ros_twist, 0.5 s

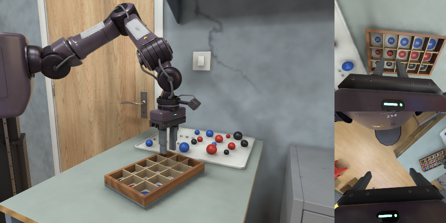R 307 18 470, 0 0 -100, 0 100 0, 110. L 421 513 84, 0 0 -100, 39 -92 0, 32. Base. Camera 1013 221 336, -88 43 -21, 44 90 1

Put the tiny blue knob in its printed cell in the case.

right_twist: {linear: {x: 0.000, y: -0.001, z: 0.000}, angular: {x: 0.00, y: 0.00, z: 0.00}}
right_gripper: {position: 0.110}
left_twist: {linear: {x: -0.097, y: 0.218, z: 0.002}, angular: {x: -0.01, y: 0.00, z: 0.00}}
left_gripper: {position: 0.032}
cmd_vel: {linear: {x: 0.000, y: 0.000}, angular: {z: 0.000}}
